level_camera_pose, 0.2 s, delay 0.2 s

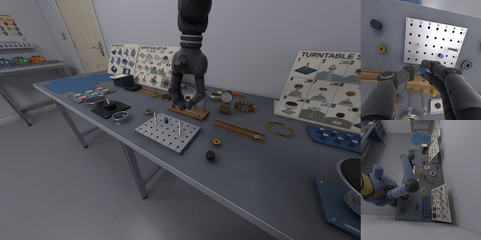R 19 197 398, -5 100 5, -88 -7 48, 2, tips 0 -14 176, 15 10 178, -15 11 178. Base. Head -3 34. Camera 314, 0 56 83, 100 0 0
R505549349495600505412493548002t500500500i500500500m500500500 B500500500 E500500

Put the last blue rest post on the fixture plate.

R494550338490599506410488543000t500506497i500495498m500496498
